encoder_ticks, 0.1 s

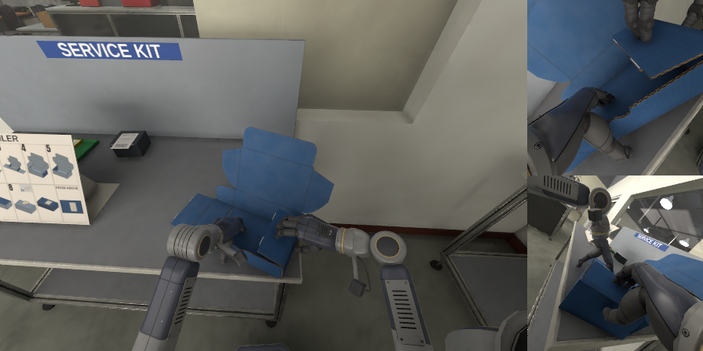R joints -60 -13 68 112 76 -74 -66, 391 -90 931, 25 48 -84, 39 75 54, 55, tips 15 16 124, 21 85 125, 4 87 125, -12 87 121, -27 85 110. L joints -4 3 -13 112 6 -77 -10, 425 75 866, 1 1 -100, -89 45 -1, 96, tips 15 8 122, 21 -106 124, 4 -107 125, -12 -106 122, -28 -104 103. Torso joints 611. Base. Camera 110 -5 1476, 71 -3 -70, -5 -100 0
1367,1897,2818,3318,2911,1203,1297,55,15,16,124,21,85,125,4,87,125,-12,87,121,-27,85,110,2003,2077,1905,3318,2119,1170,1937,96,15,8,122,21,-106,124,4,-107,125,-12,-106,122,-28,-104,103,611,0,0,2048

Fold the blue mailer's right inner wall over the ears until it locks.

1335,1925,2849,3321,2845,1171,1325,59,15,9,125,21,85,125,4,84,125,-12,85,121,-27,88,109,2000,2088,1902,3296,2120,1148,1941,85,16,8,122,21,-106,124,6,-99,127,-12,-107,122,-28,-105,102,610,0,0,2048
